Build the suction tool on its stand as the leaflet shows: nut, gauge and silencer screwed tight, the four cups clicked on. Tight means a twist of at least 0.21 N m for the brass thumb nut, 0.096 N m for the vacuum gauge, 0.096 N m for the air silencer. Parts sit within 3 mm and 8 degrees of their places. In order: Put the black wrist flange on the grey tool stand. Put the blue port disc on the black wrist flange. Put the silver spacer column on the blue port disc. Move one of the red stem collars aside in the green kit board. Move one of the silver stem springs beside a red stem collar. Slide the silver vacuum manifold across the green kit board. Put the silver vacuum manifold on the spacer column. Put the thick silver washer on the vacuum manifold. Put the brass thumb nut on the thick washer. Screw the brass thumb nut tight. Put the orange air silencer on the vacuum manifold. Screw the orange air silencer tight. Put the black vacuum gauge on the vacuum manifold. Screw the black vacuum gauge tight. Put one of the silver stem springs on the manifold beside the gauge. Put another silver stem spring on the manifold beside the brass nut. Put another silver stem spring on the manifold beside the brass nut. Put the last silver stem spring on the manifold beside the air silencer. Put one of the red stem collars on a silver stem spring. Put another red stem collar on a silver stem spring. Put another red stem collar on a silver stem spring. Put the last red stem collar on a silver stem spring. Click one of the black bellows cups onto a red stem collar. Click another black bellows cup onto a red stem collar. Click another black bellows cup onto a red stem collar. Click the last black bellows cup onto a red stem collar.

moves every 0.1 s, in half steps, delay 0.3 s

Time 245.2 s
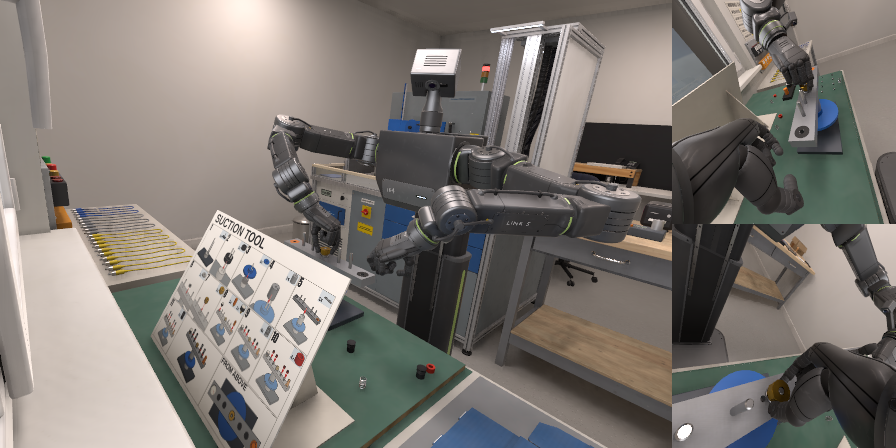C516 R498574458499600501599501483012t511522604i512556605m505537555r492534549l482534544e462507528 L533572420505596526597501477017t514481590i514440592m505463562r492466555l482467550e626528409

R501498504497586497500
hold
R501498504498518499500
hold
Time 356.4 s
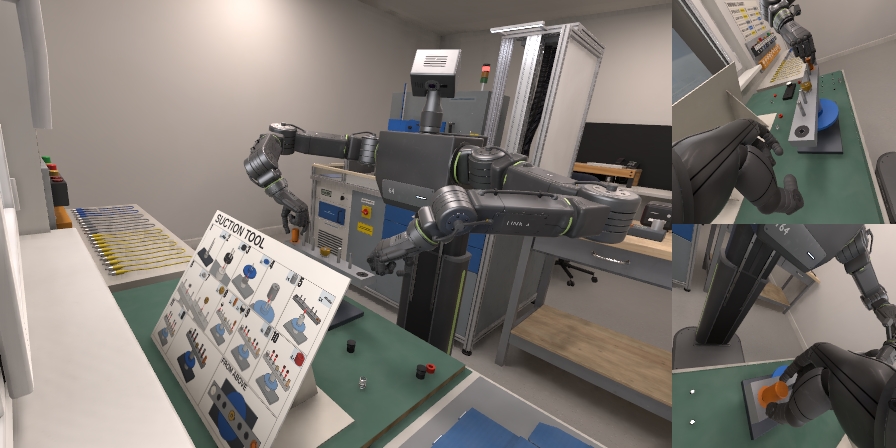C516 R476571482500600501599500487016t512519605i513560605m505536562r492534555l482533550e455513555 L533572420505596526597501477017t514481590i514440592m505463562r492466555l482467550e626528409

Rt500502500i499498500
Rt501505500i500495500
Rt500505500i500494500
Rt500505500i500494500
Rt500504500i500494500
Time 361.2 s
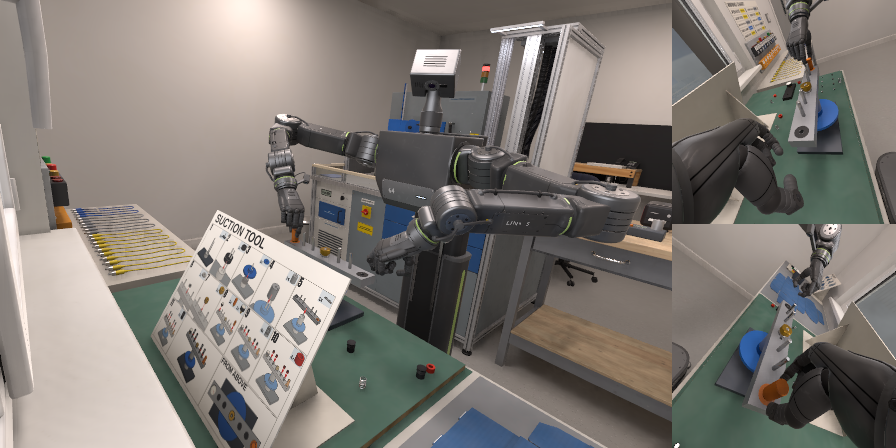C516 R475571483499600502539502408016t512519604i513560605m505537562r492533556l482533550e457504573 L533572420505596526597501477017t514481590i514440592m505463562r492466555l482467550e626528409

hold
hold
hold
hold
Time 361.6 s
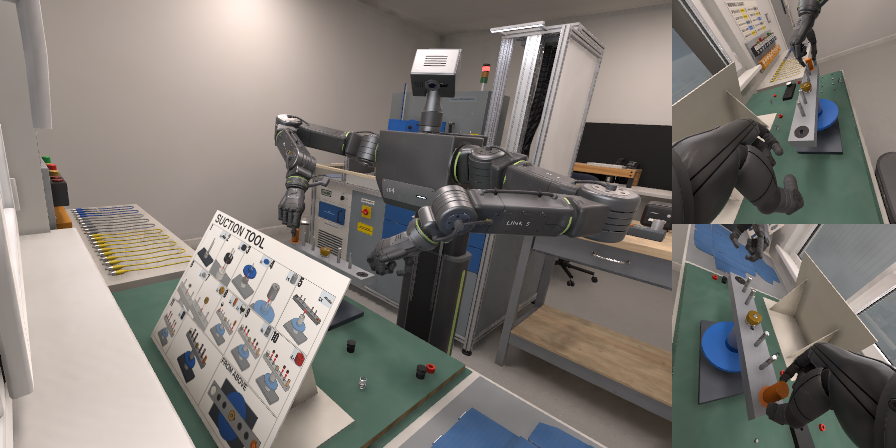C516 R476571483501600501490501400016t512519604i513560605m505537562r492533556l482533550e457506574 L533572420505596526597501477017t514481590i514440592m505463562r492466555l482467550e626528409

R503500503t501504500i500496500
Ri500495500
R503498503
R501498502500502500500t500503500i500495500
R501498502498518499500t500503500i500495500
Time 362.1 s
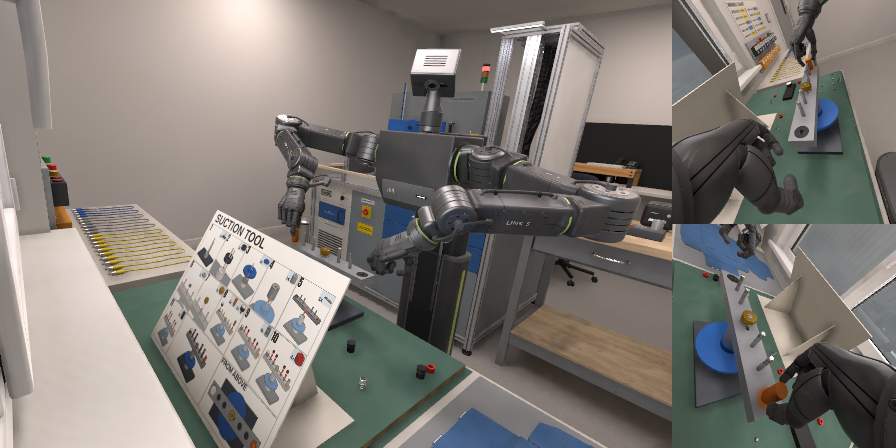C516 R476571482501600501484501401016t512520604i513559605m505537562r492533556l482533550e457506574 L533572420505596526597501477017t514481590i514440592m505463562r492466555l482467550e626528409

R501500502498536499500i500497500
R501500502500550500500t500499500
R501500502500556500500t501510497i502487495m500500499r500500499l500500499
R501498502500556500500t502522492i504476490m500500497r500500497l500500498
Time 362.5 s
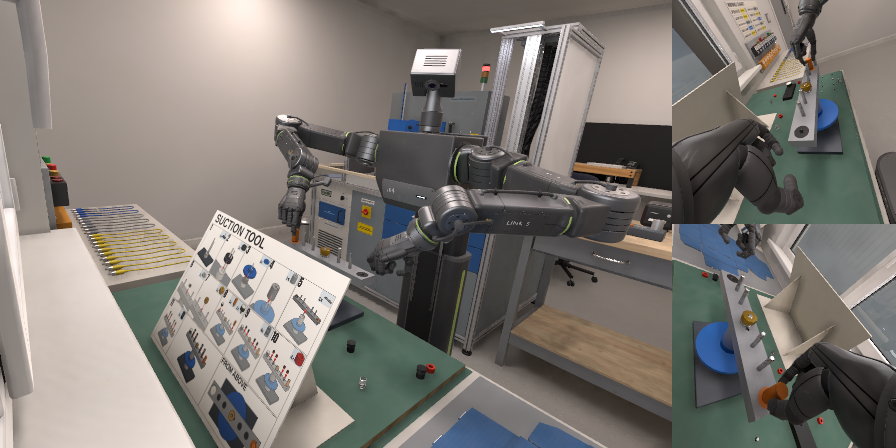C516 R476571482501600501484501401010t513524604i513555606m506537562r492533556l482533550e457506574 L533572420505596526597501477017t514481590i514440592m505463562r492466555l482467550e626528409

R501498504499554502500t503529487i506469484l501500498e496498462
R501498504499538502500t503525489i504473487m500500497l501500498
R503498505499522502500t505526488i503472485m500500497r500500498l501501498
R501498504t507527487i504471484r500500498l500500498
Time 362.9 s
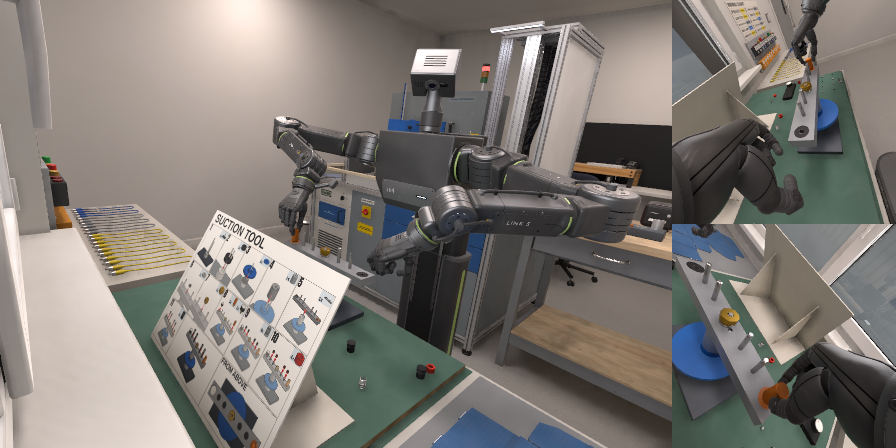C516 R476571483501600500458501409007t512525604i513553605m506537562r492533555l482533549e456507570 L533572420505596526597501477017t514481590i514440592m505463562r492466555l482467550e626528409

Rm500500497r500500498l500500498
Ri505472486r500500498l500500498
Rt509526488m500500497r500500498
R499498504500506500500t508525489i504474487r500500498l500501498
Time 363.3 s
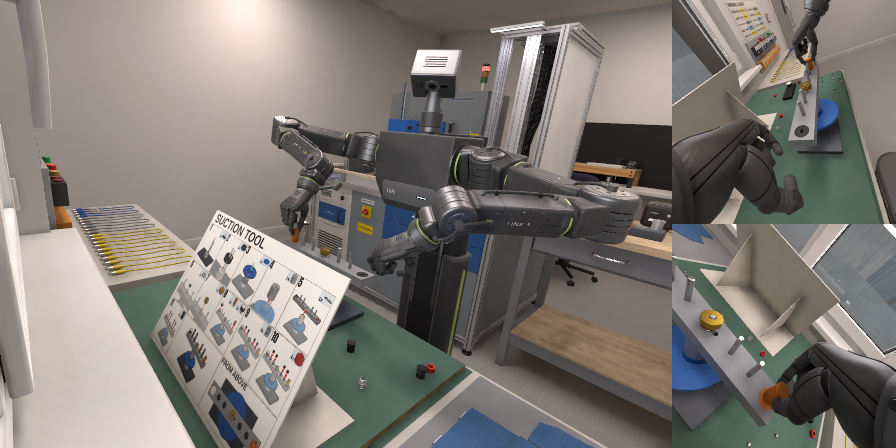C516 R476571483500600500440500420005t509527603i514552605m506537558r492533552l483533547e455507567 L533572420505596526597501477017t514481590i514440592m505463562r492466555l482467550e626528409

R498498506500520500500t509524490i504475488m500500498r500501498
R498498506500526500500t509523491i504476489m500501498
Rt509522491i503477489l500501499
Rt510521492i503477490r500501499
Ri503478490
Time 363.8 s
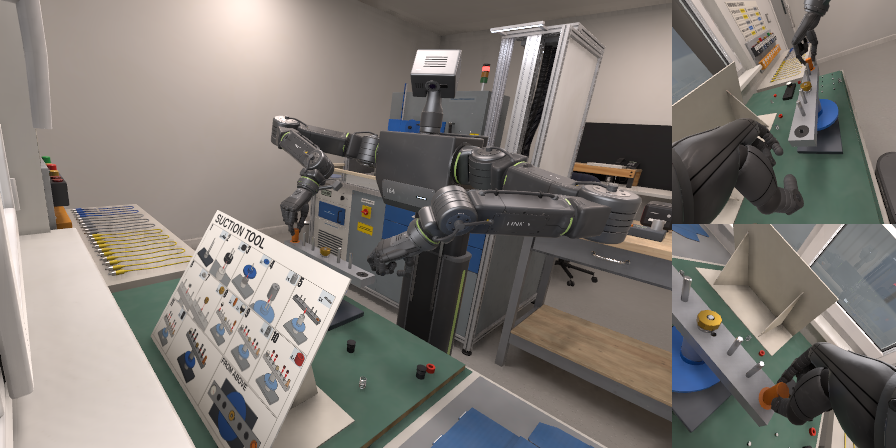C516 R476571483500600500437500422005t510527603i514552605m506537554r492534549l482534544e455507566 L533572420505596526597501477017t514481590i514440592m505463562r492466555l482467550e626528409

hold
Rt512521491i504479491r499501499
R503498505500502500500t511522491
R503498503500514500500t509523490i504478490e501484480
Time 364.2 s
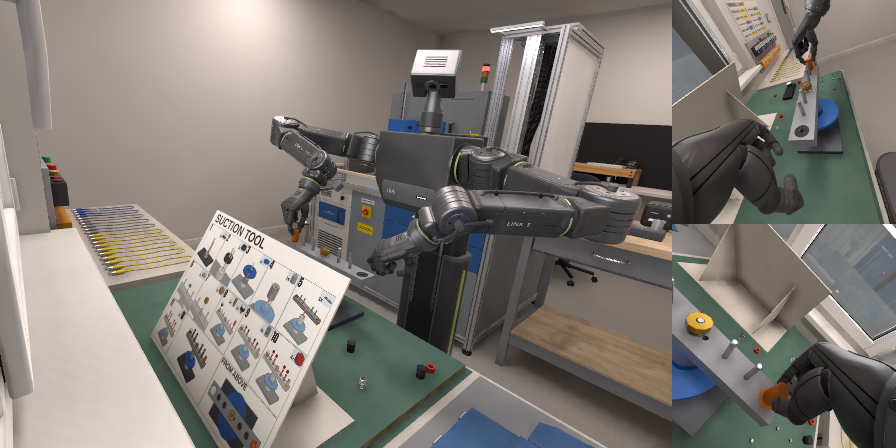C516 R476571482500600499431500428006t509526603i513552605m506538552r492535548l482535543e455507564 L533572420505596526597501477017t514481590i514440592m505463562r492466555l482467550e626528409

R504498501500524500500t509525489i505475488r500501500e503472468
R504498501500524500500t509526488i505474487
Ri504473487
Rt510526488i504474487
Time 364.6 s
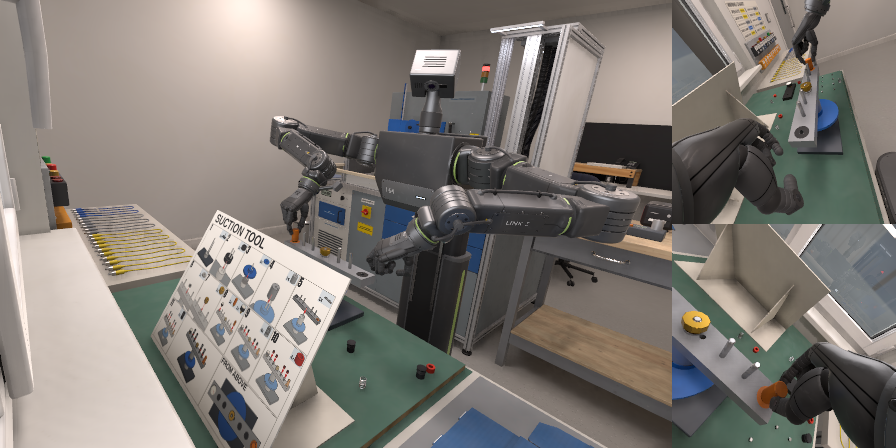C516 R476571483500600499429500429006t512526603i513552605m506538552r491536547l482535543e455507563 L532572420505596526597501477017t514481590i514440592m505463562r492466555l482467550e626528409

Rt511526488
Ri504475488
Rt512525489
R504498501501508498500t512524489i504476489e504490487
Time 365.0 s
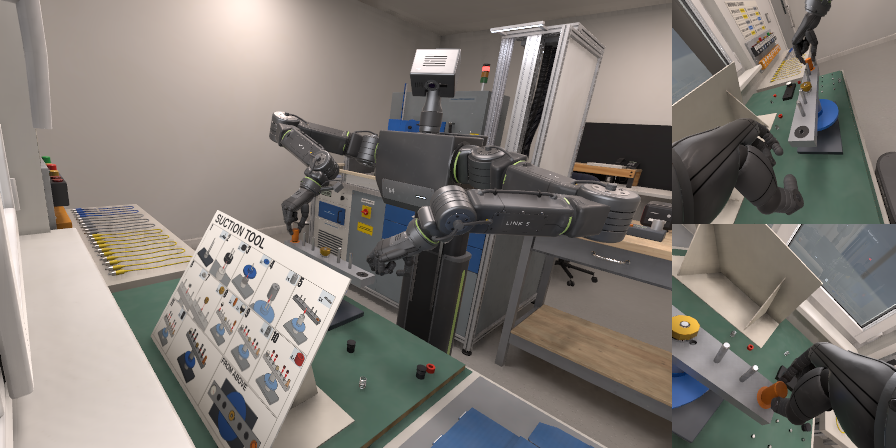C516 R476571483500600499423500437006t510527603i514552605m506538552r491536547l482535543e456504560 L532572420505596526597501477017t514481590i514440592m505463562r492466555l482467550e626528410

R504498501501520498500t512524490e509478469
R504498501500526500500i504477490
Rt513523490i504478490
R503498503502510501500i504478491
hold
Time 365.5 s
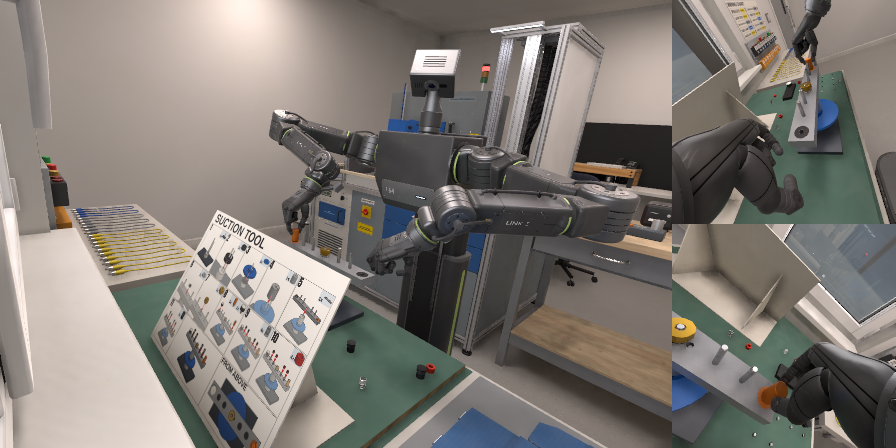C516 R476571483501600499419500441006t510526603i513552605m506538552r491536547l482535543e456503558 L532572420505596526597501477017t514481590i514440592m505463562r492466555l482467550e626528409

hold
Rt512522491i504479491
R501498502500504500500t511521491e502492492
R501498502500514500500e505480481
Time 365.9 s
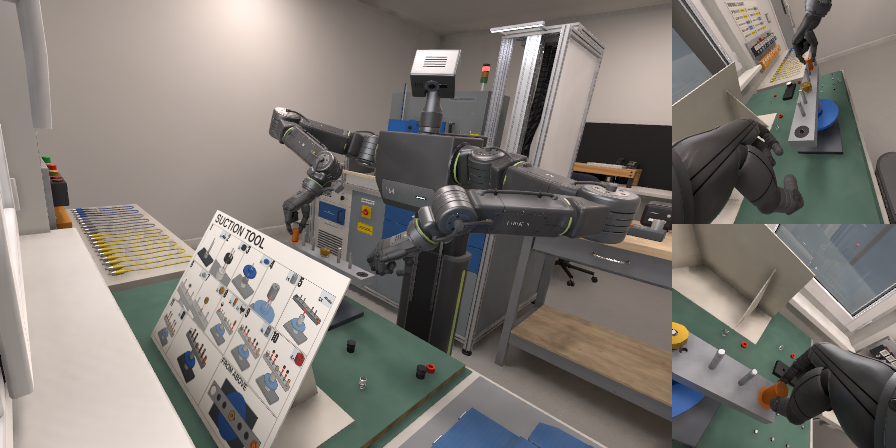C516 R476571483500600500416500446006t512526604i513552605m506538552r491536547l482535543e456501555 L533572420505596526597501477017t514481590i514440592m505463562r492466555l482467550e626528409

R501498502500526500500i504480492e510472465
R501498502500524500500t512522490i504479491
Rt512523490i503478490
Ri501475488
Rt512524489
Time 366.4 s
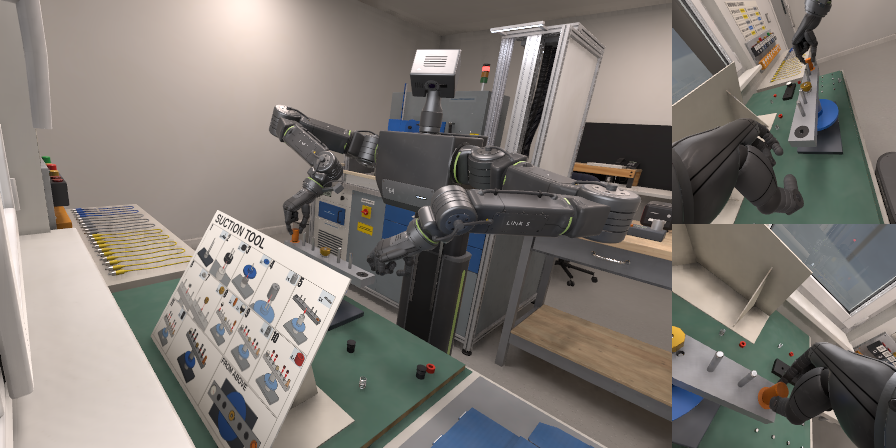C516 R476571483500600499414500450006t512526604i513552605m506538552r491536547l482535543e457499553 L533572420505596526597501477017t514481590i514440592m505463562r492466555l482467550e626528410

Ri504476489
Rt513525489
Rt507513496i501487496
Rt501500500i501500500
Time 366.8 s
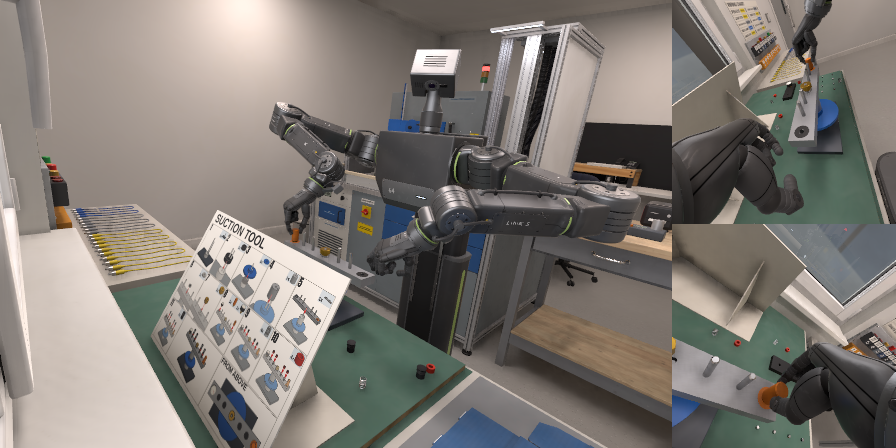C516 R476571483500600499410500457006t511526603i513552605m506538552r491536547l482535543e458497551 L533572420505596526597501477017t514481590i514440592m505463562r492466555l482467550e626528409

Rt501499500i501501500
Rt501499500i501501500
Rt501498500i501501500
Rt500497500i500502500
Rt501495500i500505500m500499504r500498502l500499503
Ri499505500m500499505r500498503
Ri499503500m500500505r500498506l500498505
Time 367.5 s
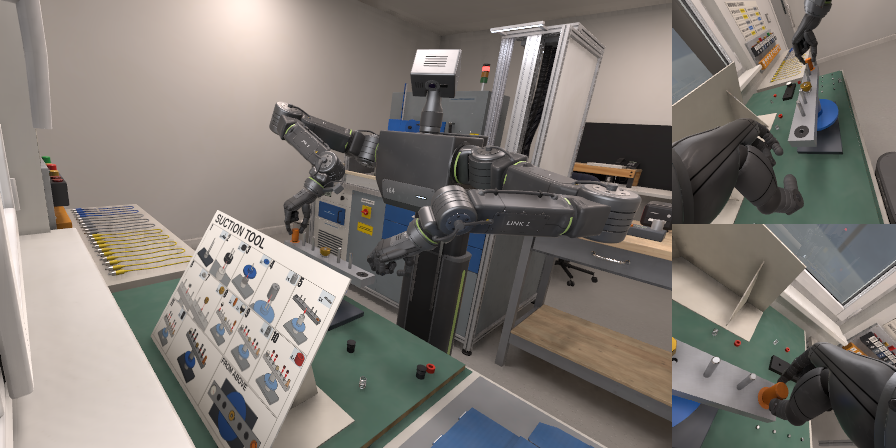C516 R476571483500600499410500457009t511524604i514555606m506538552r491536547l482535543e458497550 L533572420505596526597501477017t514481590i514440592m505463562r492466555l482467550e626528409

Rt501499501m500500505l500500503
Rm500500505
Rr500500502l501500501
Rr500500502l500500501
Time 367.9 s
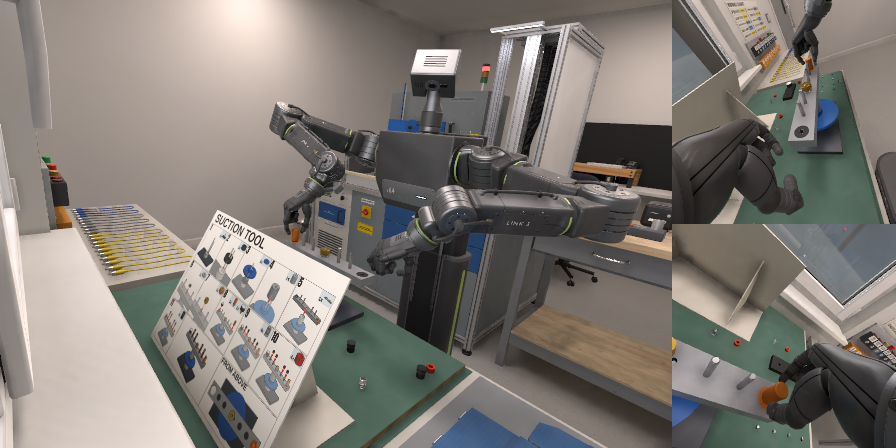C516 R476571483500600500410500457016t512520604i514559606m506537556r492534549l482534545e458497550 L533572420505596526597501477017t514481590i514440592m505463562r492466555l482467550e626528409

Rl500500501
Rl500500501
Rr500500501
R501496502t500498500i500502500
R499478504t500492500i500508500e510470503
R494460507501498496500e511456520
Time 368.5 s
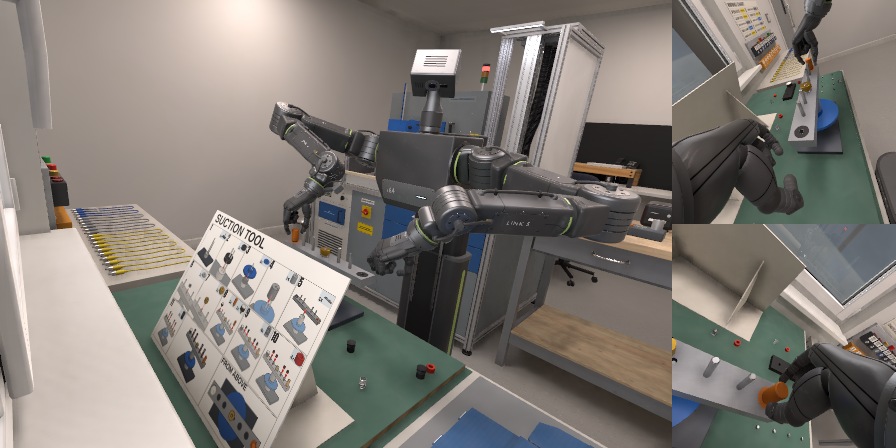C516 R476571483500600500410500457017t513519605i513560606m506537562r492534555l482534549e458497550 L533572420505596526597501477017t514481590i514440592m505463562r492466555l482467550e626528409

R466458518501490490500e505470566
R436468530503482480500e495500607
R409482545505474474500
R394494552504472472500
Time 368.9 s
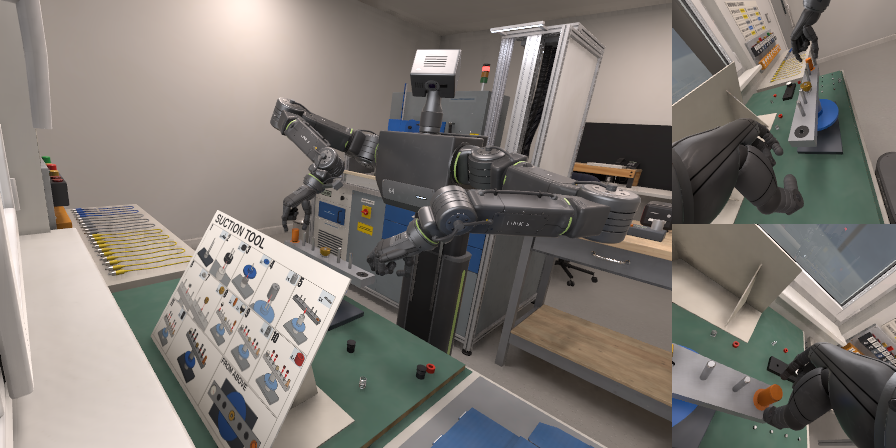C516 R475567483501600500410501457027t513513605i513566606m506537562r492534556l482534549e459494551 L533572420505596526597501477017t514481590i514440592m505463562r492466555l482467550e626528409

R391518543500478479500
R395544527497486489500
R401568506495496503500
R405582490494500513500e486564490
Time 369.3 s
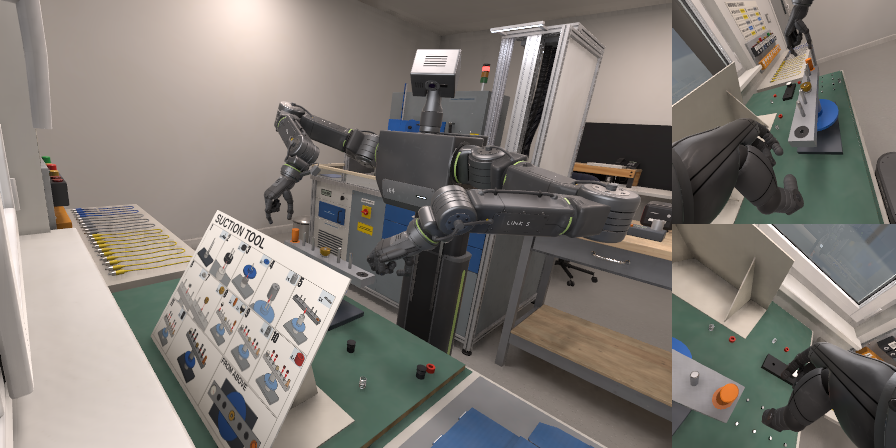C516 R462564490515599503418515445028t512511605i513567606m506537562r492534556l482534549e458495570 L533572420505596526597501477017t514481590i514440592m505463562r492466555l482467550e626528409

R403582484495500519500
R399576483495496519500
R392568485497492520500
R392564485497492520500
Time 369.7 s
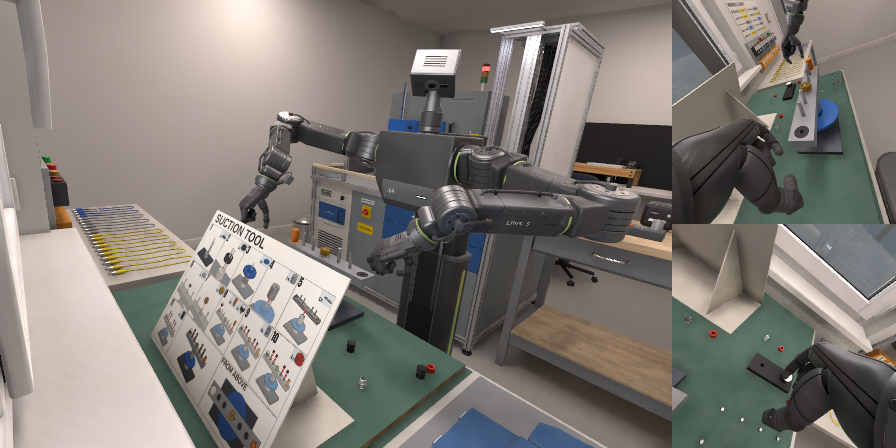C516 R445575490515599502420513442028t512511605i513567606m506537562r492534556l482534549e457503576 L533572420505596526597501477017t514481590i514440592m505463562r492466555l482467550e626528409

R408556487498492516500
R430546489498494514500
R461538491
R483532495e498514479
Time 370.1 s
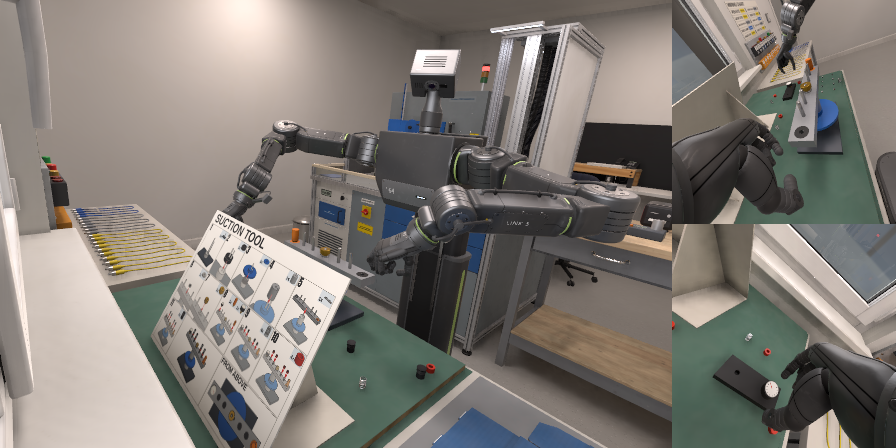C516 R427586488506600500421505439028t512511605i513567606m506537562r492534556l482534549e456511572 L533572420505596526597501477017t514481590i514440592m505463562r492466555l482467550e626528409

R497520497e498506483
hold
R502502501
hold
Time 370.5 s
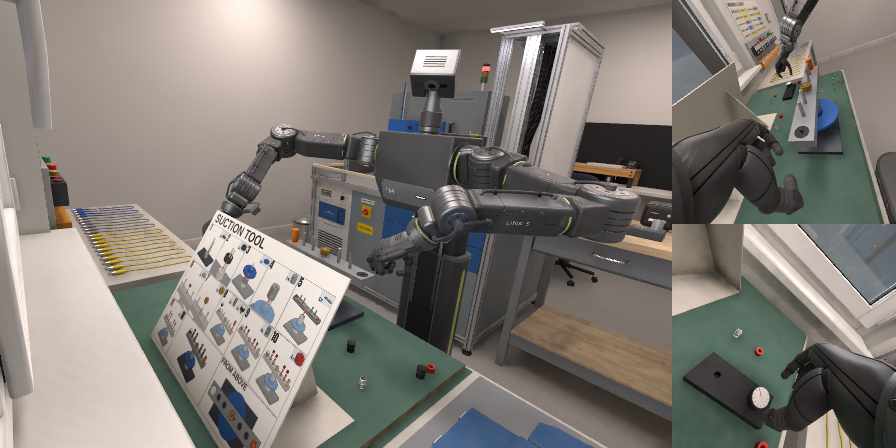C516 R420593487501600500422501437028t512511605i513567606m506537562r492534556l482534549e455515567 L532572420505596526597501477017t514481590i514440592m505463562r492466555l482467550e626528409

hold
R501518498
R499534496
R499546496
R499546496
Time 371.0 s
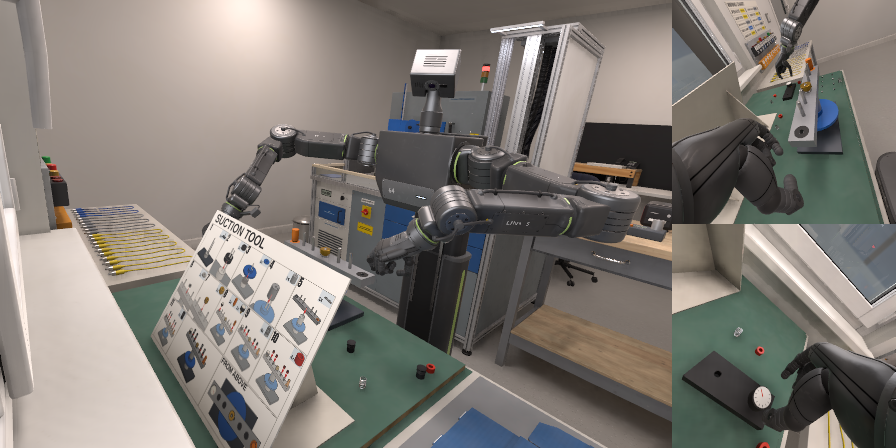C516 R420594486501600500422501437028t512511605i513567606m506537562r492534556l482534549e455515566 L533572420505596526597501477017t514481590i514440592m505463562r492466555l482467550e626528409

R499538498
R500528500
R502520501
R502514501
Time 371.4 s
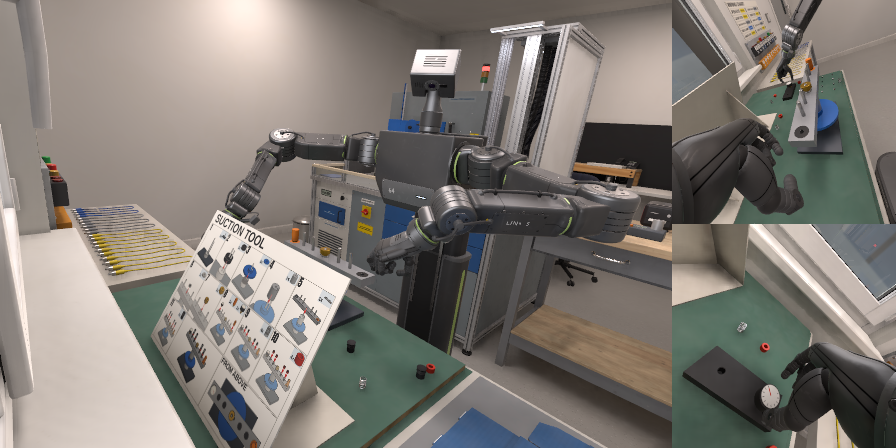C516 R419599486501600500422501437028t512511605i513567606m506537562r492534556l482534549e454519564 L533572420505596526597501477017t514481590i514440592m505463562r492466555l482467550e626528409

hold
hold
hold
hold
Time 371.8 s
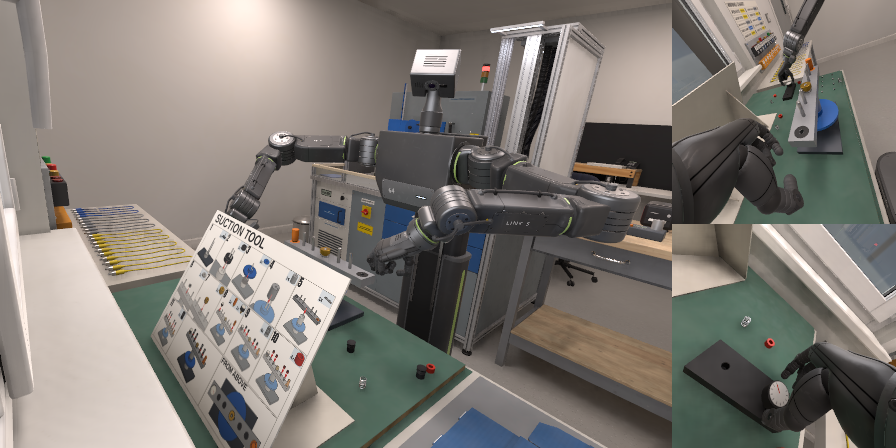C516 R419604485501600500422501437028t512511605i513567606m506537562r492534556l482534549e455521562 L533572420505596526597501477017t514481590i514440592m505463562r492466555l482467550e626528410

R501500504t500507500i499494500l501499501
R502500507i499489500
Rt500507500i500489500
Rt500505500i500494500
Rt500502499
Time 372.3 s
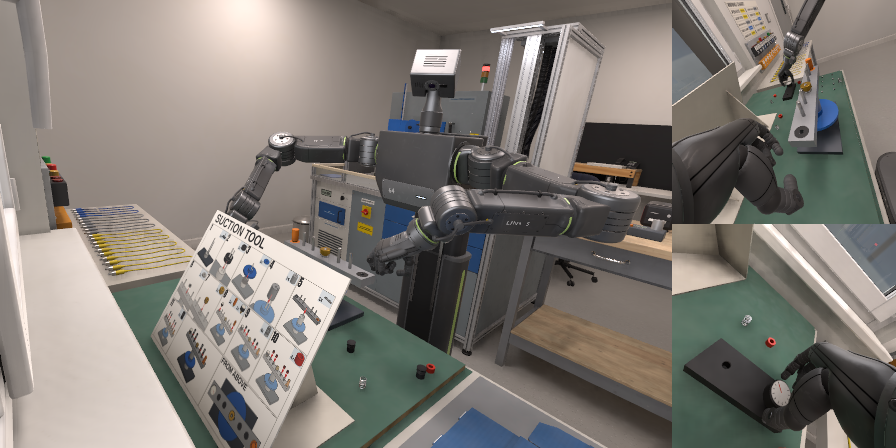C516 R419605485501600500422501437024t513514605i512565606m506537562r492534556l482533550e455522562 L533572420505596526597501477017t514481590i514440592m505463562r492466555l482467550e626528409

R501498502t500507498i501492498r500500499l500500499
R501492502t501513497i502486496m500500497r500500497l500500498
R502486501t501516496i502484495
R502480501l501500498
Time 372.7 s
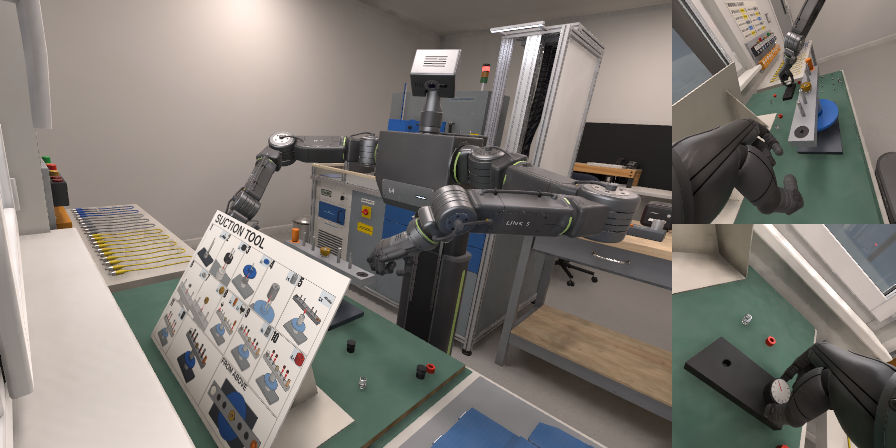C516 R419605486501600500422501437018t513517605i512559606m506537562r492534556l482533550e455522563 L533572420505596526597501477017t514481590i514440592m505463562r492466555l482467550e626528409

R502478501m500500497r500500498l501500498
R500472500r500500498
R500468500i503485496m500500497r500500498l500500498e499478502
R501464502
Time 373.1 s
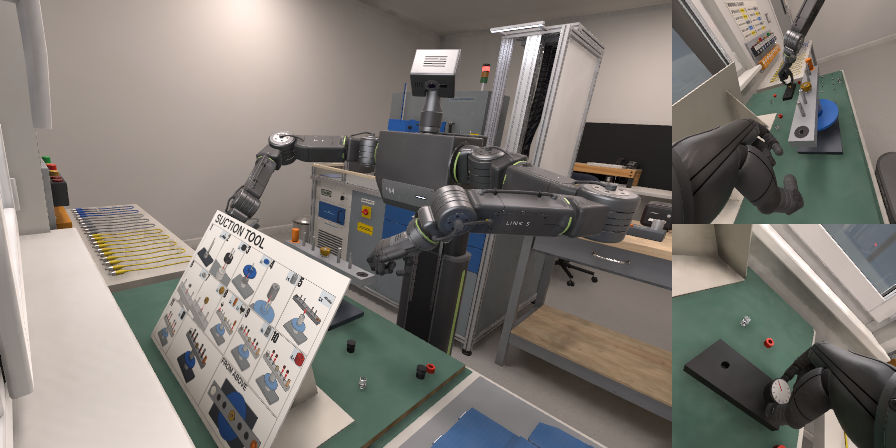C516 R419603486501600500422501437016t512518604i512557605m506537559r492533553l483533548e455521563 L533572420505596526597501477017t514481590i514440592m505463562r492466555l482467550e626528409

R503464503m500500498r500500498l500500498
R503472503
Rt502515497m500500498r500500498l500501498
hold
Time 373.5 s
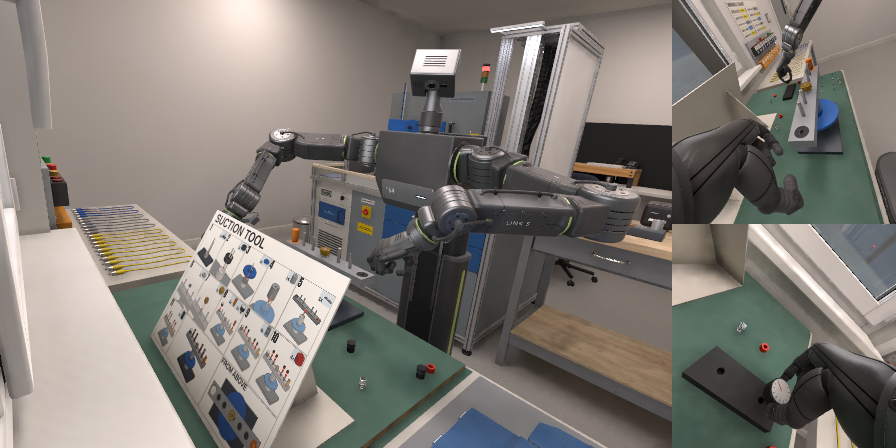C516 R419598486501600500422500437016t512519604i513557605m506537556r492533551l482533546e455518564 L533572420505596526597501477017t514481590i514440592m505463562r492466555l482467550e626528409

hold
Rt503515496m500501499r500501499l500501499
hold
R510482492500492500500
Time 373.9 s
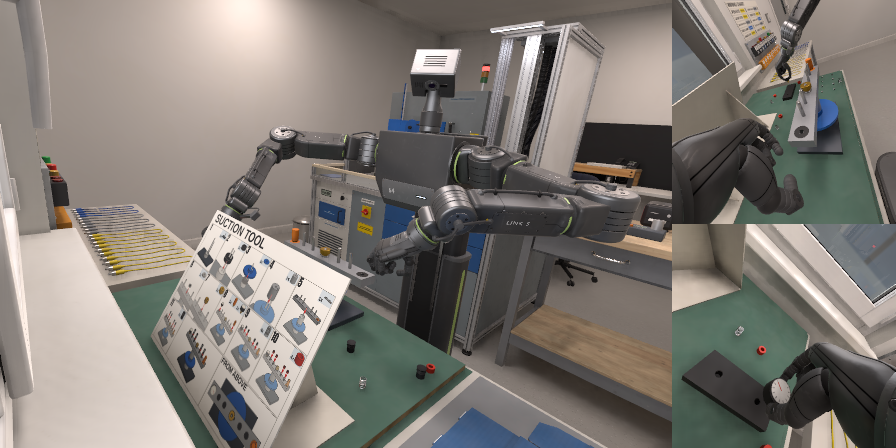C516 R419596486501600500422500437016t512519604i514557605m506537554r492533549l482534544e455516565 L533572420505596526597501477017t514481590i514440592m505463562r492466555l482467550e626528409

R529452477500478500500
R548424461500464500500r500501499
R558406454500456500500e504450495
R563402451500452500500e505448491
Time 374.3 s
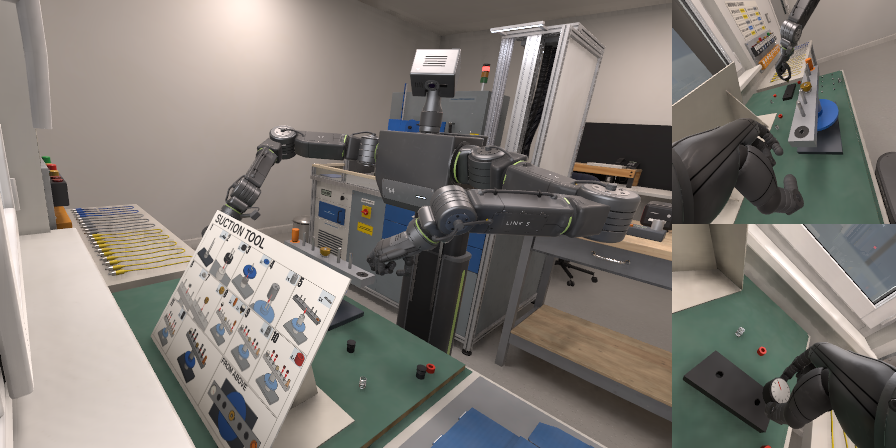C516 R420595486501600500423501436016t513519604i514557605m506538553r492534548l482535543e455516565 L533572420505596526597501477017t514481590i514440592m505463562r492466555l482467550e626528409

R563404453498454499500e505452489
R552420461499462498500t502515497r499501500l500501500e505462489
R534450476499476498500
R517476490
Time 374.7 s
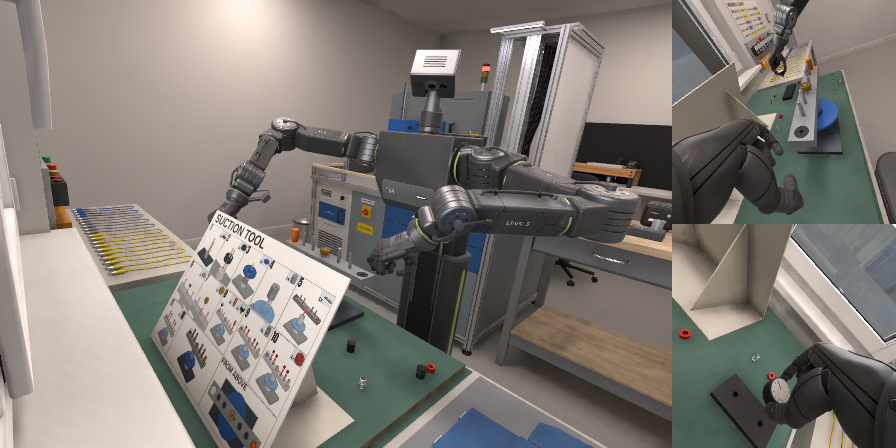C516 R429580477500600500441500419016t514519604i514557605m506538553r492535547l482535543e455509565 L533572420505596526597501477017t514481590i514440592m505463562r492466555l482467550e626528409

R506492500500496500500
hold
hold
hold
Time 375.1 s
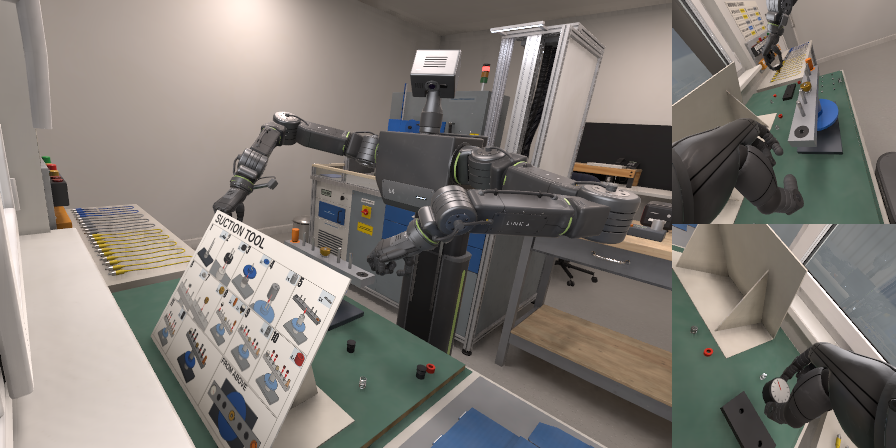C516 R434572473501600500453500412016t514519604i514557605m506538553r491536547l482536543e456504565 L533572420505596526597501477017t514481590i514440592m505463562r492466555l482467550e626528409

B499505500
B497515500
B495526500
B494536500
B492545501
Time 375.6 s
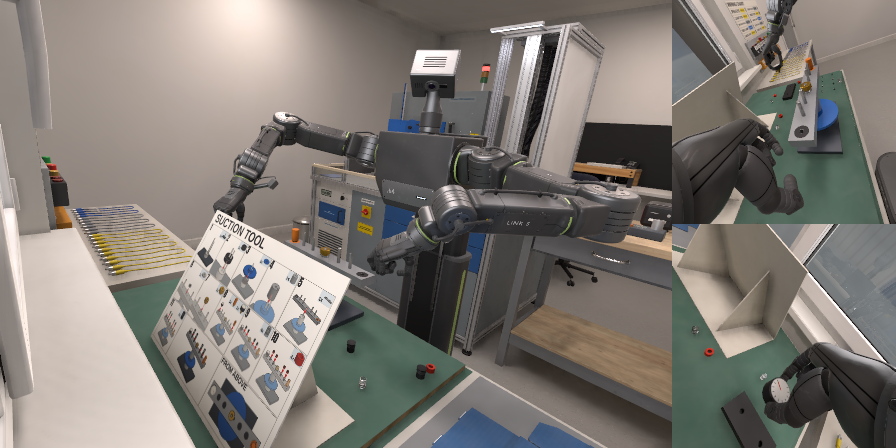C516 R434572473501600500453500412016t514519604i514557605m506538553r491536547l482536543e456504564 L533572420505596526597501477017t514481590i514440592m505463562r492466555l482467550e626528409

B490552501
B489558501
B489563500
B488566500
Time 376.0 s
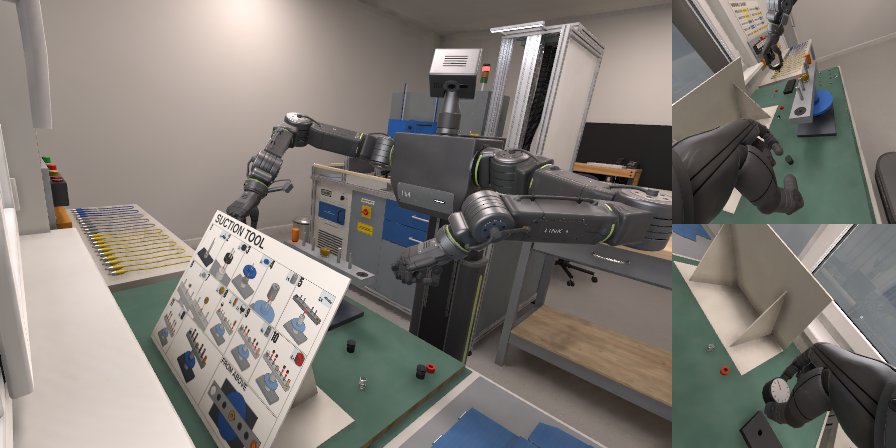C516 R448572462501600500453500412016t514519604i514557605m506538553r491536547l482536543e467504555 L546572409505596526597501477017t514481590i514440592m505463562r492466555l482467550e638528401

B487567501
B488566501
B489563501
B489558500
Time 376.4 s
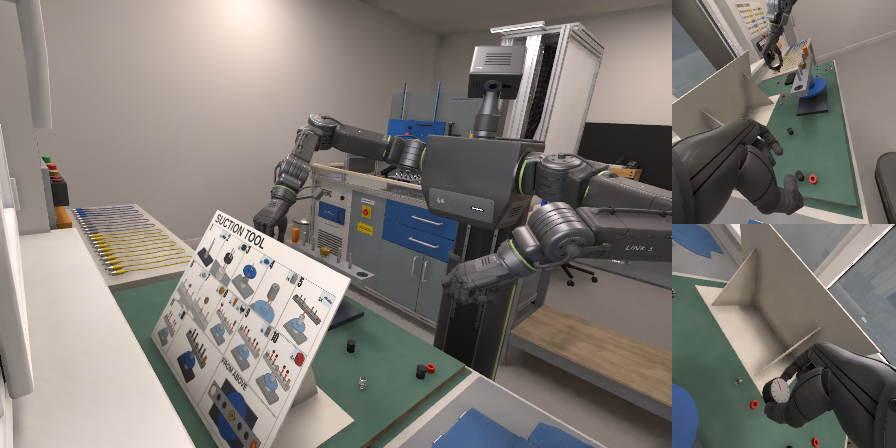C516 R469572446501600500453500412016t514519604i514557605m506538553r491536547l482536543e488504540 L568572393505596526597501477017t514481590i514440592m505463562r492466555l482467550e658528385

B490551501
B492544501
B494535500
B495525500
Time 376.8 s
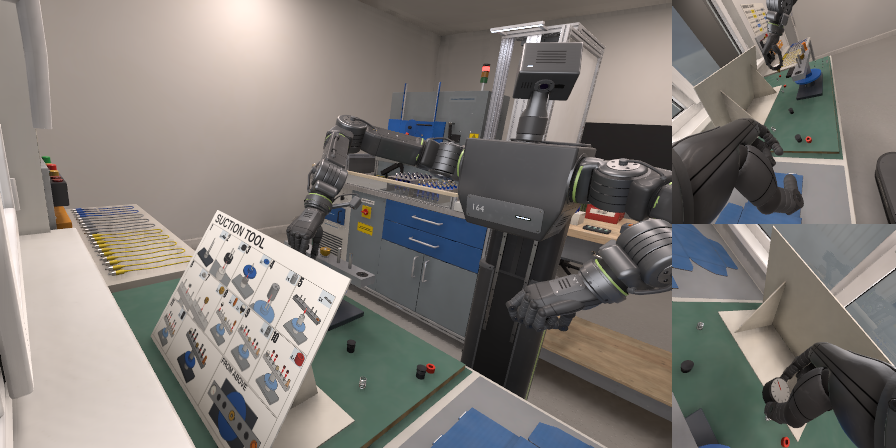C516 R490572429501600500453501412016t514519604i514557605m506538553r491536547l482536543e509504523 L589572376505596526597501478017t514481590i514440592m505463562r492466555l482467550e680528368

B497514500
hold
hold
hold
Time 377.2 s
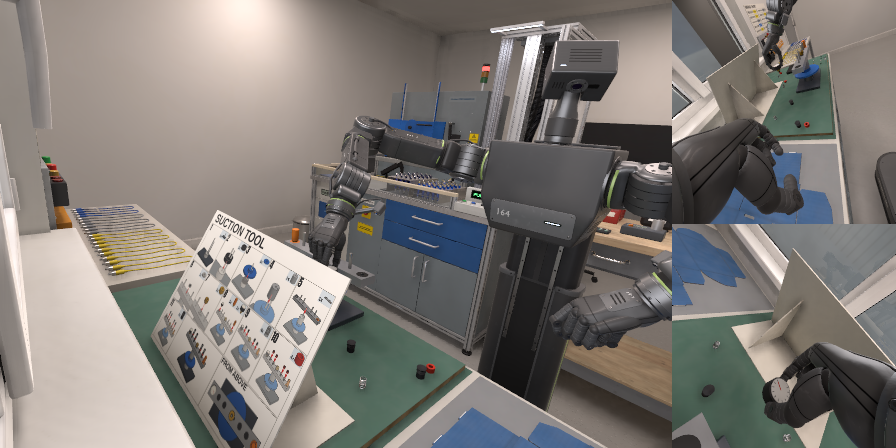C516 R501572421501600500453501412016t514519604i514557605m506538553r491536547l482536543e521504513 L599572369505596526597501478017t514481590i514440592m505463562r492466555l482467550e692528359

hold
hold
hold
hold
